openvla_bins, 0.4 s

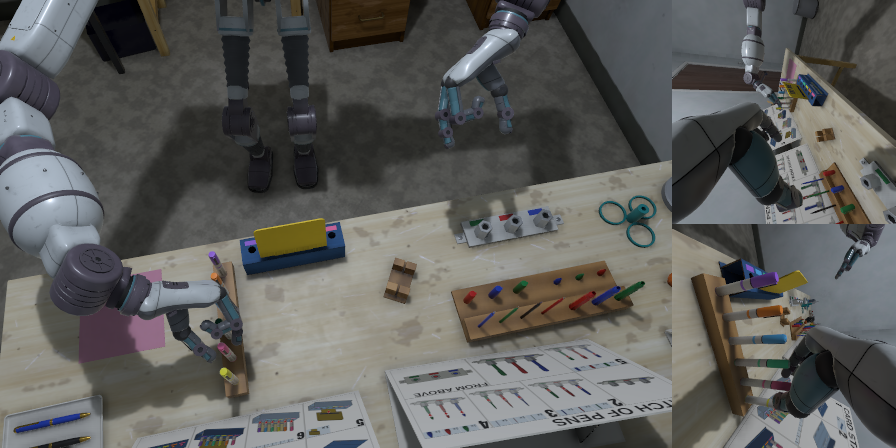R -201 212 853, 37 85 38, 85 -47 23, 16, tips 21 32 154, 23 83 155, 9 54 93. L 256 -169 879, 22 94 26, 96 -26 13, 61, tips 21 -2 153, 21 -114 154, 8 -54 93. Base. Camera 987, 1 -44 -90

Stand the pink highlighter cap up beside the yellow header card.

128 128 128 128 128 128 16 128 133 127 128 124 128 128 128 128 128 128 128 128 128 128 132 128 128 128 128 128 128 128 128 128 128 128 128
